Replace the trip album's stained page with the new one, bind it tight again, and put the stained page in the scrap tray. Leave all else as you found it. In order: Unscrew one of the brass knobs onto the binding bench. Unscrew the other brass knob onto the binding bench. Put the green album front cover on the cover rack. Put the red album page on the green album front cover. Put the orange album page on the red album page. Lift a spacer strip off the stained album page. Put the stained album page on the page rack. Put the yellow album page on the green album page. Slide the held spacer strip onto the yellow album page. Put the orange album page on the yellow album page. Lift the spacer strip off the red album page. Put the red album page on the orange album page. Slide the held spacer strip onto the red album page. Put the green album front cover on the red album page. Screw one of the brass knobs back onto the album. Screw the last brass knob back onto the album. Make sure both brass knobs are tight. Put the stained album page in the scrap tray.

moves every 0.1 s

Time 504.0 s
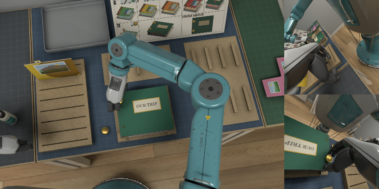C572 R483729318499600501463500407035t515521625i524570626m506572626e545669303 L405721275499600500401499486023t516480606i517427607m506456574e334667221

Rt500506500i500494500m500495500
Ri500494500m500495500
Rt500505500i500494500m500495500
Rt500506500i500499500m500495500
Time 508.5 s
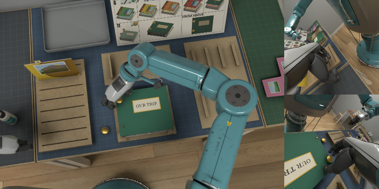C572 R483729318500600501417500445044t514518624i524576625m506577626e560668298 L405721275499600500401499486023t516480606i517427607m506456574e334667221

Ri500499500
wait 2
Rt501504500i500495500m500495500
hold
Rt500504500i500495500m500495500
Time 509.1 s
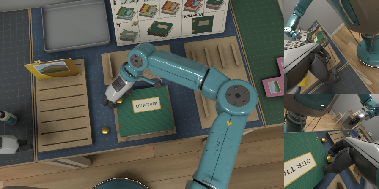C572 R483729318500600501417500445037t515520624i524572625m506572626e560668298 L405721275499600500401499486023t516480606i517427607m506456574e334667221

Rt500503500i500495500m500494500
Rt500503500i500495500m500495500
Rt500503500i500495500m500494500
Rt500503500i500495500m500494500
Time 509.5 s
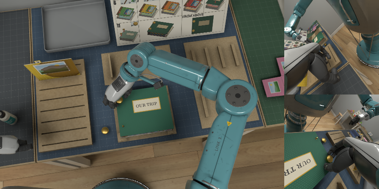C572 R483729318500600501417500445029t515523624i524567625m506567626e560668298 L405721275499600500401499486023t516480606i517427607m506456574e334667221

Rt500503500i500495500m500494500
Rt500504500i500495500m500500499
Rt500504500i500497500
Rt500504500i500500499
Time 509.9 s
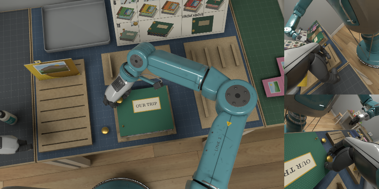C572 R483729318500600501417500445020t515528624i524563626m506565625e560668298 L405721275499600500401499486023t516480606i517427607m506456574e334667221

Rt500504500i500500499
Rt500504500
Rt500506499i499495499m500497499
Rt502520493i498488496m500490496
Rt504532485i497481493m499483492
Rt504536481i496479491m499482491
Rt504537481i496479491m499481491
Ri496478491
Rt504538479i497477490m500480490
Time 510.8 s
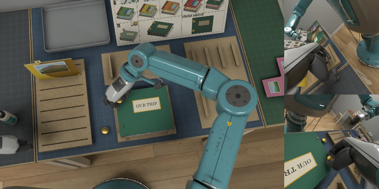C572 R484729318500600500417500445014t516533623i523561625m505563624e560668298 L405720275499600500401499486023t516480606i517427607m506456574e334667221

hold
R499499501500501500500i496478491
R499499501501503501500i494481492e502495499
R498499501501507501500
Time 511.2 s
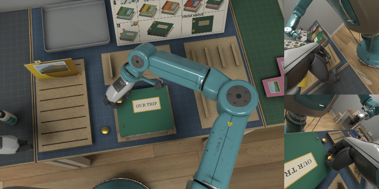C572 R484730318500600500416500446011t516535623i526557624m505564624e561667298 L405720275499600500401499486023t516480606i517427607m506456574e334667221

R498499502501511500500i495484493m500478490
R498499503500513500500
R497499503501514500500
R497499502501515500500m506480489
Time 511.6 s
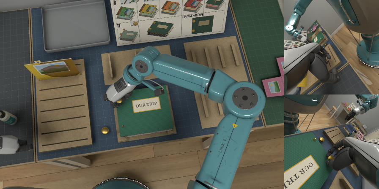C572 R484730317500600501408501461008t515536622i526556624m499561624e564666296 L405720275499600500401499486023t516480606i517427607m506456574e334667221

R497499502501516501500
R497499502500515501500
R497499502500512501500t506535481m504477488
R496499503501509500500e501492499
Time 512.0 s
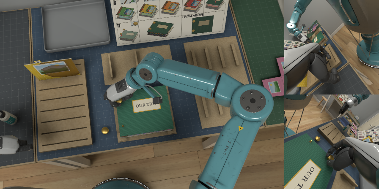C572 R484730317500600500402500479008t512536622i526555624m502564625e568665294 L405720275499600500401499486023t516480606i517427607m506456574e334667221

R496499503
Rt509535481m504475487
R496499504500502501500
hold
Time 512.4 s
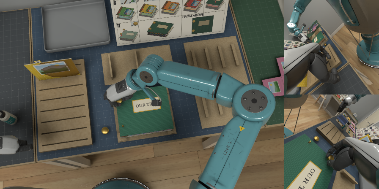C572 R484730317500600501401500483008t511536622i526554623m503565625e568663293 L405720275499600500401499486023t516480606i517427607m506456574e334667221

Rt509535481i494486493m502476488
Rt505519493i496493497m501487495
Rt501500500i501500500m501500500
Rt501499500i501501500m504502501
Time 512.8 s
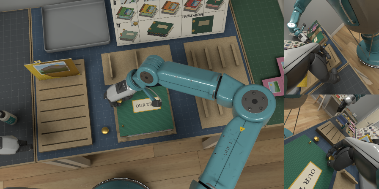C572 R484730317500600500401500483010t510535623i526554623m501565625e568663293 L405720275499600500401499486023t516480606i517427607m506456574e334667221

R497499504t501499500i501502500m501502500
Rt501499499i500503500m501502500
Rt501499499i500504500m501503499
Rt502490500i501514501m501509499
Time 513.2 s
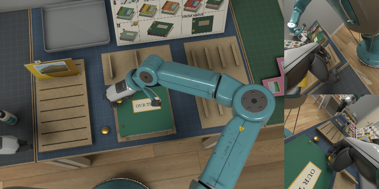C572 R484730317500600500401500484015t511532622i527557623m503568625e568663293 L405720275499600500401499486023t516480606i517427607m506456574e334667221

Rt504483502i499522501m503514500
Rt504485502i496522501m503509501
Rt502493501i496510501m502502500
Ri498500501m501497500
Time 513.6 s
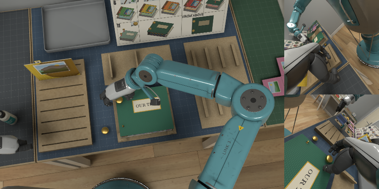C572 R483729318500600501401500484048t515516624i524580625m506579625e568663294 L405720275499600500401499486023t516480606i517427607m506456574e334667221

Rt500502500m501496500
Ri500497500
hold
hold
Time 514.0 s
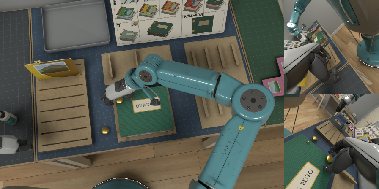C572 R483729318500600501401500484042t515518624i524576625m507575625e568663294 L405720275499600500401499486023t516480606i517427607m506456574e334667221

R500497500
R500494500500501499500
R500490500500503499500
R500488500500505500500
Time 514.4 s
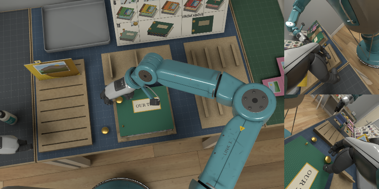C572 R483726318500600501401501487042t515518624i524576625m507575625e568662293 L405721275499600500401499486023t516480606i517427607m506456574e334667221

R499489499500509501500
R498492496500513500500
R497495492500515500500
R495497489500516500500e500481496
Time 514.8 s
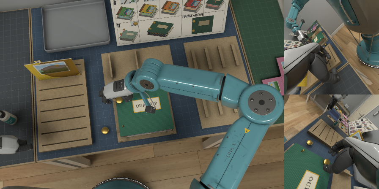C572 R482723316500600501400500506042t515518624i524576625m507575625e570657291 L405721275499600500401499486023t516480606i517427607m506456574e334667221

R493498486500516500500
R491497484500516500500
R491498483499516500500
R492500483499516500500
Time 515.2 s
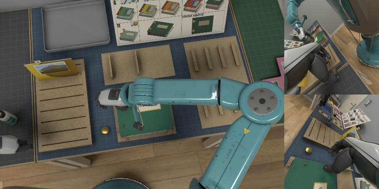C572 R479722309501600501404501529042t515518624i524576625m507575625e568649291 L405721275499600500401499486023t516480606i517427607m506456574e334667221

R492501483500516500500
R492502483500516500500
R491503483500516500500e490504507
R491505482500515500500 Le500499500
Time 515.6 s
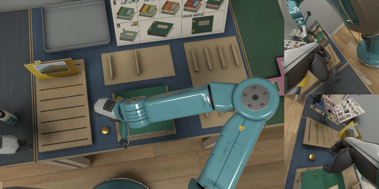C572 R475723302501600501414501550042t515518624i524576625m507575625e565649293 L405720275499600500401499486023t516480606i517427607m506456574e334667221

R491507483500515501500
R491510485500516501500e481512512
R491508487500516500500
R493510488500515500500
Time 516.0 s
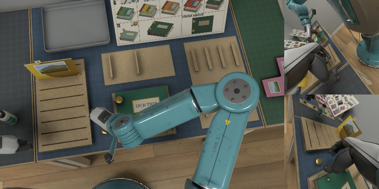C572 R471727295501600501427500568042t515518624i524576625m507575625e557653298 L405720275499600500401499486023t516480606i517427607m506456574e334666221

R496514492500513500500
R498517495500510500500
R499519496500507500500
R499519497500504500500e491515505
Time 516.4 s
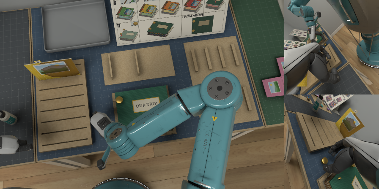C572 R470734293501600500437500578042t515518624i524576625m507575625e550661301 L405720275499600500401499486023t516480606i517427607m506456574e334667221

R500518499500502500500
R501515500
R500511500
R500508499
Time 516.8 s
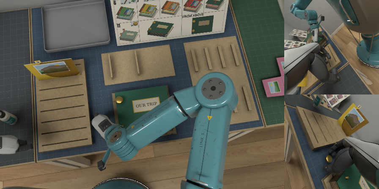C572 R470740293501600501438500578042t515518624i524576625m507575625e548666302 L405720275499600500401499486023t516480606i517427607m506456574e334667221

hold
hold
R500500500
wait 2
Rt500504500i500495500m500495500
hold
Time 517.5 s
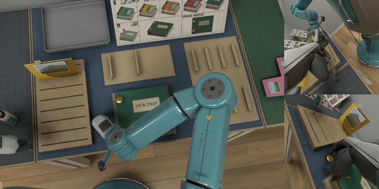C572 R470741293501600501438500578041t515519624i524575625m507574625e548667302 L405721275499600500401499486023t516480606i517427607m506456574e334667221

Rt500504500i500495500m500495500
Rt500504500i500495500m500495500
Ri500495500m500495500
Rt500504500i500495500m500495500
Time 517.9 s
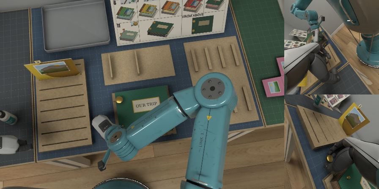C572 R470741293501600501438500578029t515524624i524568625m507567625e548667302 L405721275499600500401499486023t516480606i517427607m506456574e334667221

Rt500504500i500495500m500495500
Rt500504500i500495500m500494500
Rt500504500i500495500m500494500
Rt500504500i500495500m500494500
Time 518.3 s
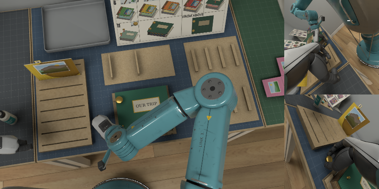C572 R470741293501600501438500578020t515527624i524562626m507562626e548667302 L405721275499600500401499486023t516480606i517427607m506456574e334667221

Rt500504499i500498499m500497498
Rt501514496i499494498m499494497
Rt502523492i498491496m499490494
Rt502526491i498489496m499488495
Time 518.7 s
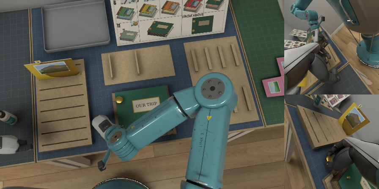C572 R470741293501600501438500578016t516529624i524561625m506560625e548667302 L405721275499600500401499486023t516480606i517427607m506456574e334667221

Ri498487495m499487494
Rt501517495i498491497m500491496
hold
hold
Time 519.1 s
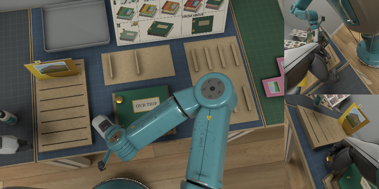C572 R470741293501600501438500578015t516530624i524560625m506560625e548667302 L405721275499600500401499486023t516480606i517427607m506456574e334667221

R500496500500499500500
R500492500500498500500
R500487500500497501500
R501484500500495501500e507483497
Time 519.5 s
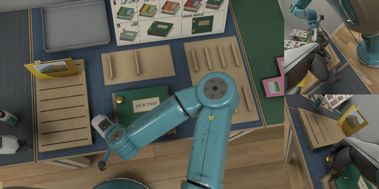C572 R470738293500600501436500577016t516530624i524560625m507560625e550664301 L405721275499600500401499486023t516480606i517427607m506456574e334667221

R501482500500490500500
R501483500500486500500
R502485500500483500500
R503487500500481500500
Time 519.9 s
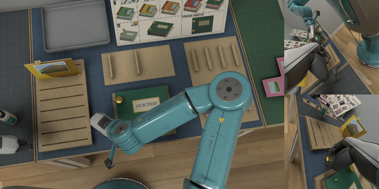C572 R471731293500600501425499566016t516530624i524560625m507560625e555656299 L405720275499600500401499486023t516480606i517427607m506456574e334668221

R503488501500481500500
R504490502500481500500e512480490
R504493502500481500500t501520493i498490497m499490496 Le500499500
R503496501499482500500t501519494i498491497m499491496
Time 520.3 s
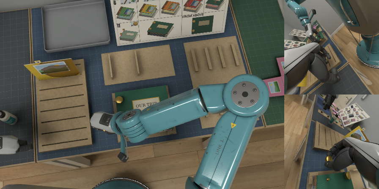C572 R473727293500600501408500539015t516530624i524560625m506560625e561648295 L405721275499600500401499486023t516480606i517427607m506456574e334669221

R503496500500482500500t501521493i498490497m499489496
R504500500500481500500t501523492i498488496m500488495e499487495
R503499502500481500500t502524491e499490496
R503498502500482500500t501522493i498489496m500489495e501496498
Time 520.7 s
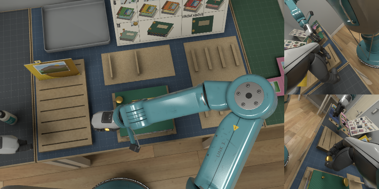C572 R474726294499600501401499513015t515530624i524560625m506560626e561642292 L405721275499600500401499486023t516480606i517427607m506456574e334668221

R503497501500481500500t502524491i497488495m499488494e505506500
R504498501500481500500
R504499501500481499500
R504499500500481500500t501517494i498491497m500491496
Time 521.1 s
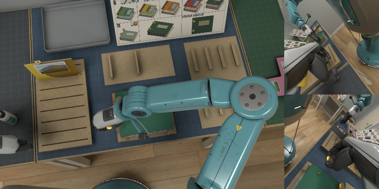C572 R475725294500600501401500486014t515530624i524560625m505560625e563647293 L405721275499600500401499486023t516480606i517427607m506456574e334668221

R504499500500481500500t501519494i498490497m500490496
R503499501500481500500t502522492i498489496m500489495
R503499501500481500500t501519494i498490497m500490496e496512505
R503500500500481500500t501522493i498489496m500489495 Le500498500
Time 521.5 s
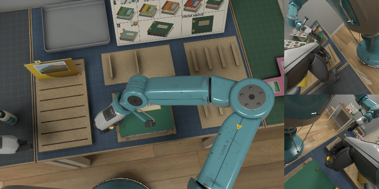C572 R477724295499600501409499459015t515530624i524560625m505560625e564655295 L405721275499600500401499486023t516480606i517427607m506456574e334668221

R503500500500481500500t501520493i498490496m500490495
R503500500500481500500t501516495i499491497m500491496
R503500501500481500500t501519494i498490497m500490496
R503499502500481500500t501517495i498491497m500491496
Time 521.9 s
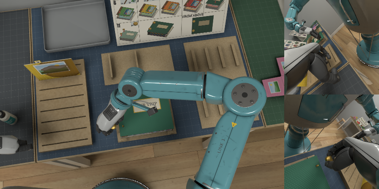C572 R478724295499600500424499435015t515530624i524560625m505560626e561659297 L405721275499600500401499486023t516480606i517427607m506456574e334667221

R503499501500481500500
R504500500500482499500
R503500500500482499500e487500505
R503500501501481500500
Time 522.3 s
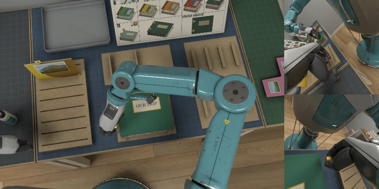C572 R480724295499600500444499417015t515530624i524560625m505560625e556661299 L405720275499600500401499486023t516480606i517427607m506456574e334667221

R503500501501481500500
R503500500500482500500
R503500500500482499500
R503500501500481499500e485499505
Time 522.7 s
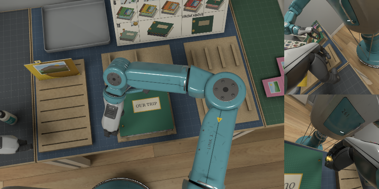C572 R481724295499600500469500405015t515530624i524560625m505560625e551662301 L405721275499600500401499486023t516480606i517427607m506456574e334667221

R502500501500481500500
R502500501500482500500
R503500500500482500500
R503501500500481500500e486498502
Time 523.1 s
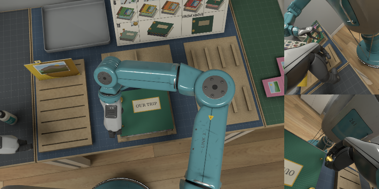C572 R482724296499600499497499400015t515530624i524560625m505560625e545662303 L405720275499600500401499486023t516480606i517427607m506456574e334668221

R503501500500481499500
R502501500501482499500
R502502499501482500500
R503501500500481500500e488495501
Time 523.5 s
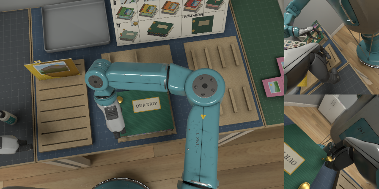C572 R483725295499600500524500403015t515530624i524560625m505560625e540662303 L405721275499600500401499486023t516480606i517427607m506456574e334667221

R503501500500481500500
R502501500500481500500
R502502500500481500500e489498501
R502502500501482500500
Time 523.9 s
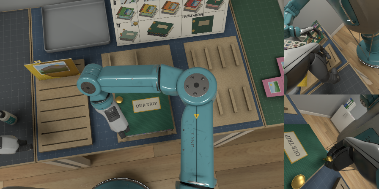C572 R484725295499600499550500414015t515530624i524560625m505560625e535661304 L405721275499600500401499486023t516480606i517427607m506456574e334667221

R502502500501482500500
R502502500500482499500
R502502500500483499500
R502501500500485500500e493497500
